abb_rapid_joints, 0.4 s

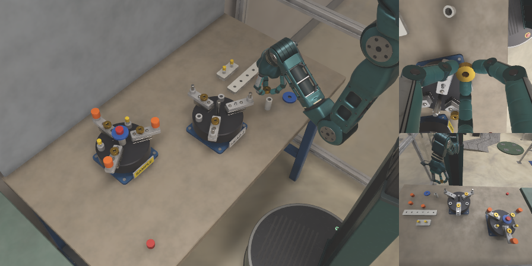R joints 19 -1 127 -22 -92 -152, 370 -146 189, 0 0 -100, -58 81 0, 22, tips 0 -20 152, 17 10 152, -16 9 152. Torso joints 820. Camera 120 824 1221, 28 -53 -80, -88 -48 1
MoveAbsJ [19.3,-0.6,126.9,-21.9,-91.6,-152.3], vmax, fine, tool0;
g_MoveTo 22.2;
Set_thumb [0.0,-19.7,151.5];
Set_index [17.1,9.8,151.5];
Set_middle [-16.4,9.5,151.8];
Set_torso [819.8];

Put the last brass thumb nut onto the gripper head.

MoveAbsJ [12.1,5.9,120.6,-17.5,-90.1,-157.9], vmax, fine, tool0;
g_MoveTo 7.2;
Set_thumb [0.0,-8.3,146.1];
Set_index [3.0,-0.2,144.5];
Set_middle [-2.2,0.4,144.5];
